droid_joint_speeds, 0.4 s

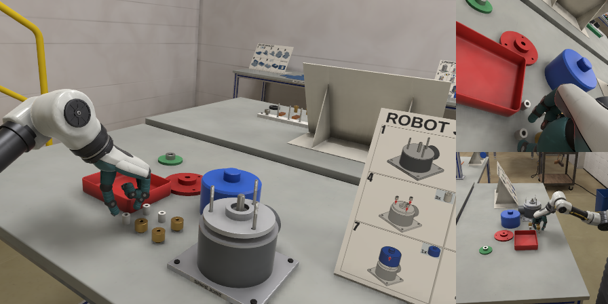R joints 12 30 111 18 -83 24, 486 -383 38, 0 0 -100, 96 -26 0, 16, tips 15 25 125, 15 69 126, 6 43 74, -10 40 66, -21 39 60. Torso joints 335. Base. Camera 79 -900 387, 77 54 -33, 60 -80 8

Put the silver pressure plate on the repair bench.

[0.01, 0.04, 0.04, 0.03, -0.05, 0.02, 0.84, 0.000, 0.000, 0.000, 0.000, 0.000, 0.000, 0.000, 0.000, 0.000, 0.000, 0.000, 0.000, 0.000, 0.000, 0.000, 0.000, 0.000, 0.000, 0.000]
